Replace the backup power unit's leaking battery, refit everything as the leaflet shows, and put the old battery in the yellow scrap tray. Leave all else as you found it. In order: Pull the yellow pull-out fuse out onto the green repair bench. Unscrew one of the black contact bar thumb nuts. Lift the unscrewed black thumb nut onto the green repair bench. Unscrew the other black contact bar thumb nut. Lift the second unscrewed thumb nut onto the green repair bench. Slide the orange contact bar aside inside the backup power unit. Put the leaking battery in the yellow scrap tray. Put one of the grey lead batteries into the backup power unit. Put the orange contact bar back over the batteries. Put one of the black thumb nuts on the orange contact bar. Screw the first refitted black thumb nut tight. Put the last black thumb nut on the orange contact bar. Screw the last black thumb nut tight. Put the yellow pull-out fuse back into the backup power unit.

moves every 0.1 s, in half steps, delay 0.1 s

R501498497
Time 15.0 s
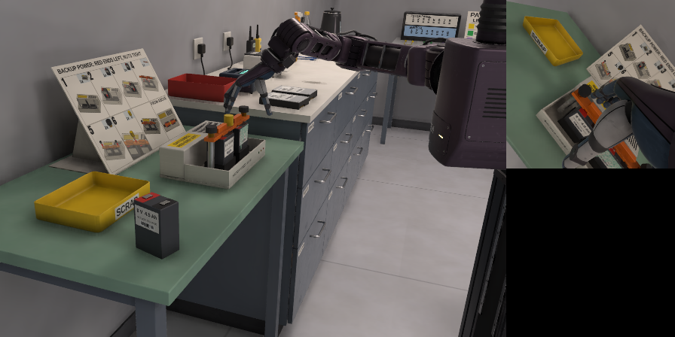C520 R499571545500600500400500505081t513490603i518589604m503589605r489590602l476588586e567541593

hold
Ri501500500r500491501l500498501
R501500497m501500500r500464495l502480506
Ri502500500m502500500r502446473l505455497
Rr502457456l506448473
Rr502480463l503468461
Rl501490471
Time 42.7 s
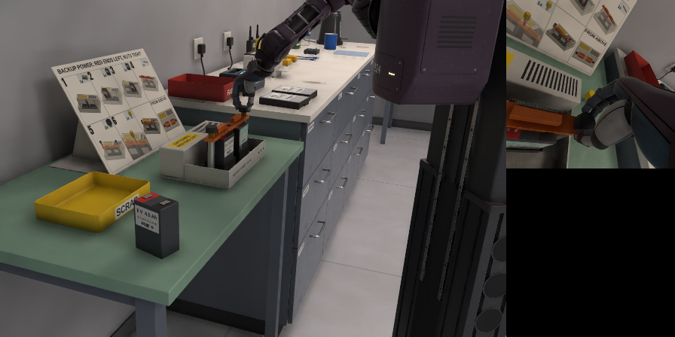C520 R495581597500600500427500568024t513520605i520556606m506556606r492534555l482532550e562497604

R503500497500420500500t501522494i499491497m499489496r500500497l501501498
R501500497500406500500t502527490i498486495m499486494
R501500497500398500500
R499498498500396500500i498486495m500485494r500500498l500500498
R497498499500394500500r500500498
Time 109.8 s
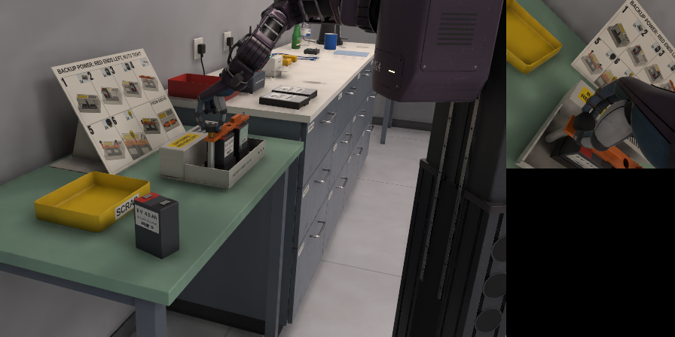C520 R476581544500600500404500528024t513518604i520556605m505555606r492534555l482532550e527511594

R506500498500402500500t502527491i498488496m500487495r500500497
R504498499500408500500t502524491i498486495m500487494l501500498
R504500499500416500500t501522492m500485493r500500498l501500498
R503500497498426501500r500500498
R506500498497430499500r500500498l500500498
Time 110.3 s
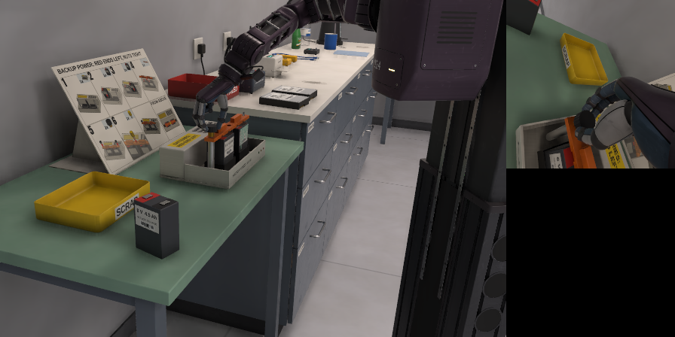C520 R476581544500600501413501451021t514523604i520556605m505556605r492534552l483532547e540511600

R506500498499432498500
R506500498500430500500i498487496r500500498l500500498
R506500500500420500500
R506500500499408498500
R504500499499394498500t503522492r499501498l500501499
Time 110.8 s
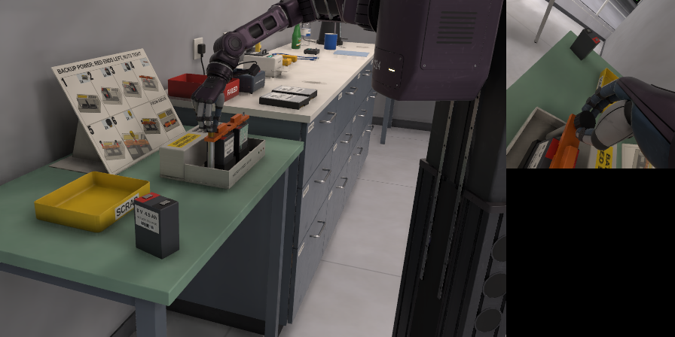C520 R476581544499600501461500408020t512523604i520556605m505556605r492533550l483533545e535510598

R504500499499382498500
R504500499499382498500e417498444
R504500501502386499500e422494440
R504500501502404499500e437490446
R504500501502424499500r500501499l500501499e444478450
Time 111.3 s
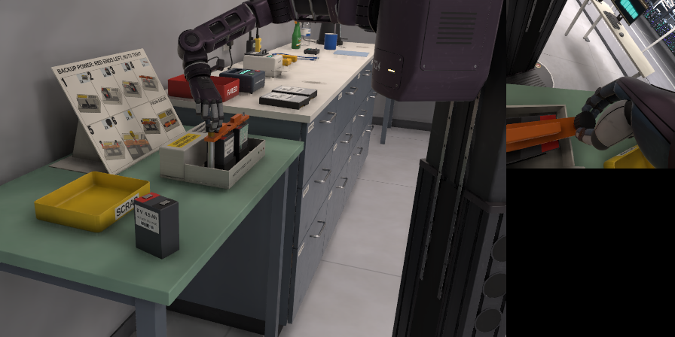C520 R476581544499600499558500418020t513523604i520555605m505555605r491534548l482534544e516510586

R503500501502454499500
hold
hold
R502500499500500500500
hold
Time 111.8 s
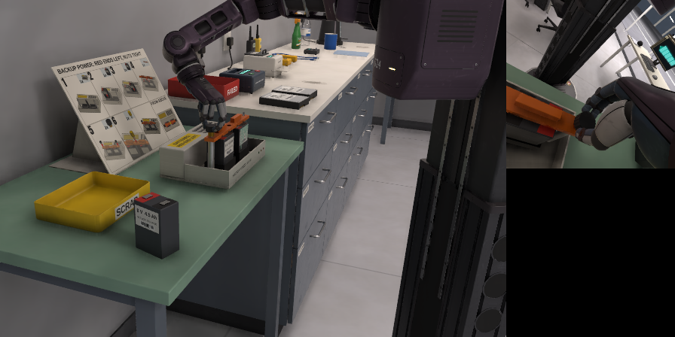C520 R477581543500600500584500445020t512522604i520555605m505555605r492535547l482535543e509508579

Rt504523491m499486494r500501500l500501500
hold
R502498499500500500500
hold
hold
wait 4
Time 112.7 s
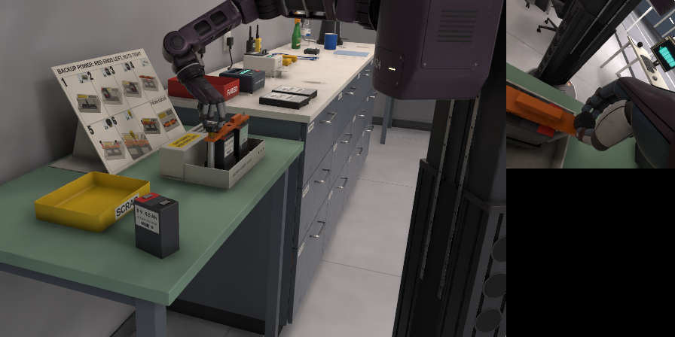C520 R477581543500600499584500446020t513522604i520555605m504555605r492536547l482535543e508507579

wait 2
R502498499500504500500t503515496i499492498m500491497
R503498501500514500500t501504499i500498499m500498499
R504500501501540502500t500498500i500501500m500501500
R504500501501570502500t500497500i500503500m500503500
R504500499500596500500t501494500i500507500m500507500r500500501l500500501
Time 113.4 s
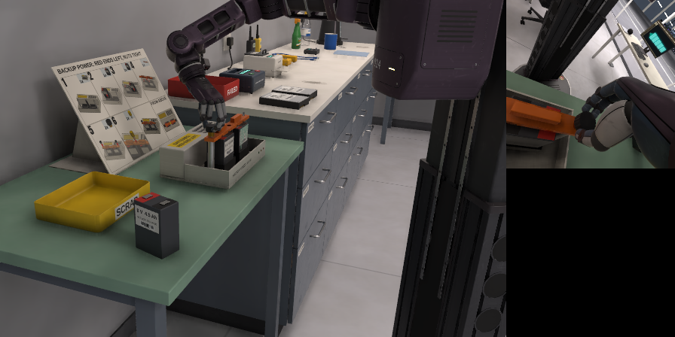C520 R477581544499600500571500430024t512520604i520556605m504556605r492536547l482535543e511508581

R501500497500612500500t501494500i500507500m500507500l500498502
R501500497500620500500t500496500i500504500r500498505l501497503
R501498497500618500500m501502500r500499503l500499503
R501498497498608501500t500500501m501500500l500500502
R501498497499594503500r500500502l500500501
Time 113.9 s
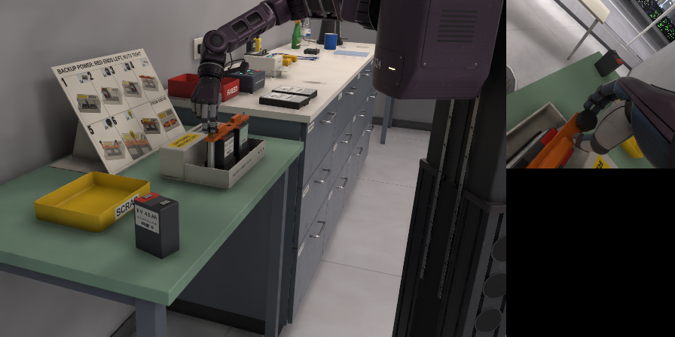C520 R476582544501600502479502402036t513515604i520563605m505564605r492534551l482533546e529509595

R501496496499578503500l500500501
R502496493498568501500l500500501
R502498495498566501500r500500502l500500501
R501500496500566500500r500500503l501499503
R499498496500572500500
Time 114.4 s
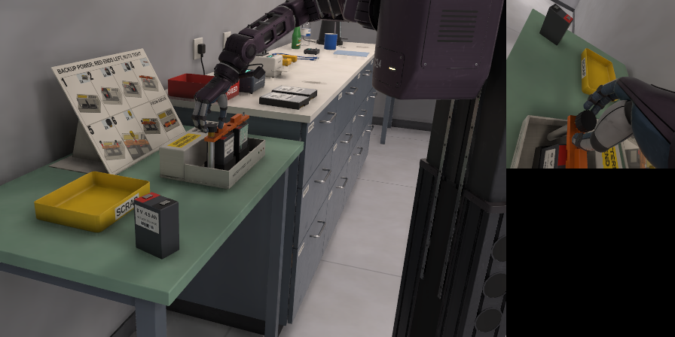C520 R477581544501600501422501438036t513515605i520563605m505564605r492534554l482533548e539510600

R499498496501578502500
R497498497501590502500
R497498497501598502500
R497498497501592502500
R499500496501572502500
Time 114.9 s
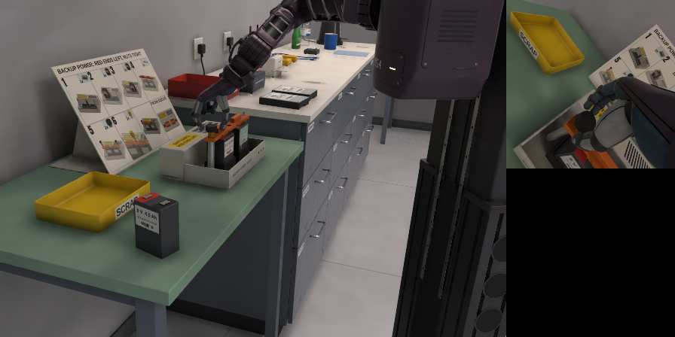C520 R477581544500600500401500510036t513515605i520563605m505564605r492534556l482532550e533511597

R499500498500544500500
hold
hold
hold
Rt500506500i500496501m500495500
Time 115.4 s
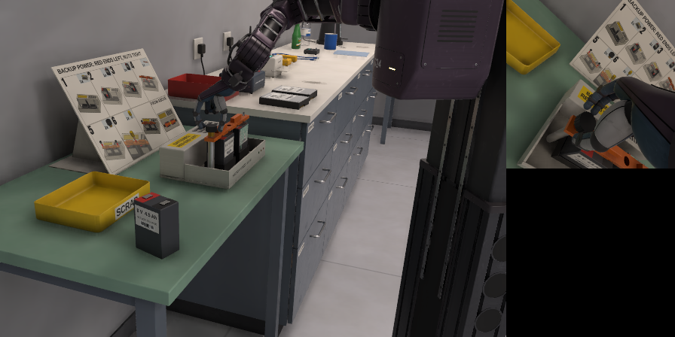C520 R477581544500600500407500536036t513515605i520563605m505564605r492534556l482532550e525512593

R501500497500498500500
R501500497500496500500t500506500i499495500m500495500
R502500499500496500500t499506500i499493500m500495500
R502500499502494499500t499500500i500493500m500495500
R501502497502486499500i500494500m500499500
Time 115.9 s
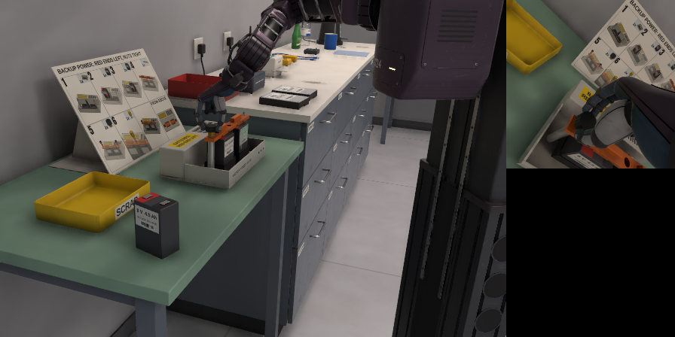C520 R477581544500600500406500534024t513521605i520556606m505558606r492534556l482532550e526512593

R501502497500460500500t500511497i499495498m500496498r500500499l500501499
R504502499500434500500t502523493i498492497m500492497r500500497l500500498
R506500500500414500500t503530489i498489496m499488495
R504498501500406500500t502528489i499488495m499488495l501500498
R502498499498410501500t501526490i498486495m499486494r500500498l501501498
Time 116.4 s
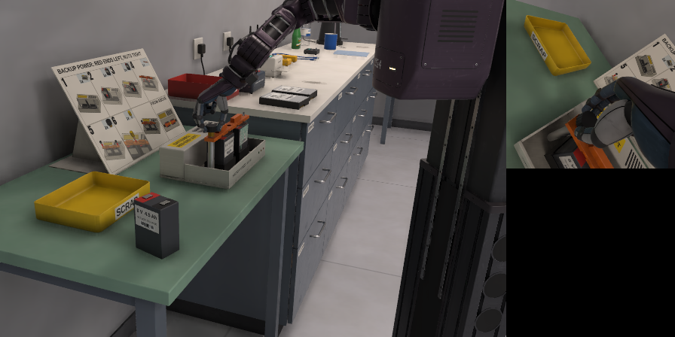C520 R477582544501600501401501483020t514524604i520555606m505557605r492534553l482532548e534511598

R500498500498420501500r500500498
R500498500498428501500t500525490r500500498l500500498
R500498500500434500500
R500498500500434500500r500500498l500500498
R498498501500430500500e473492490
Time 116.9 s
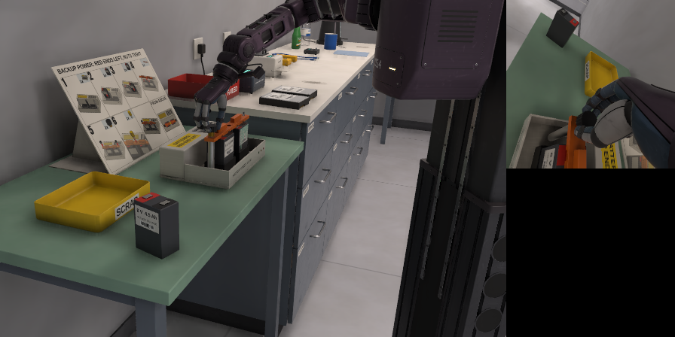C520 R477581544501600501434501425019t515524604i519555605m504557605r492534551l483533546e539510600

R497498499500420500500
R499498498498408501500t498525490r500501498l500501499
R499498498498394501500
R499498498498386501500
R499496496500384500500e417500444
